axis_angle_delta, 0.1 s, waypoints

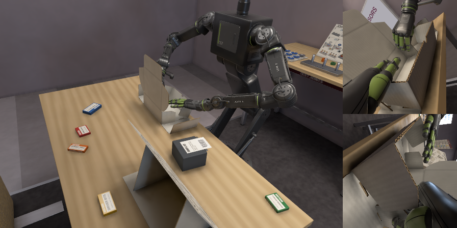R 489 -157 48, 70 -2 -71, 5 100 2, 0, tips 15 40 124, 22 52 126, 5 52 124, -13 52 121, -28 50 110. L 416 87 28, 31 -32 -89, -46 77 -44, 30, tips 56 -104 74, 27 -143 97, 4 -154 102, -18 -145 97, -39 -119 90. Base. Camera 1045 998 729, -44 -72 -53, -87 50 3

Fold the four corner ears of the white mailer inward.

right position: 0.0 -0.1 -0.2; rotation: -0.05 0.91 -0.42 1.1; thumb: 0.3 2.0 -0.8; index: -0.2 -1.2 -0.5; middle: 0.0 -0.8 -0.4; ring: 0.0 -0.1 0.0; little: 0.0 0.0 0.0
left position: 1.7 0.0 -0.5; rotation: 0.78 -0.60 0.21 0.1; gripper: 2.9; thumb: 0.1 0.0 0.0; index: 0.0 0.0 0.0; middle: 0.0 0.0 0.0; ring: -0.1 -0.1 -0.1; little: -0.1 -0.2 -0.3
base: 0.0 0.0 0.0
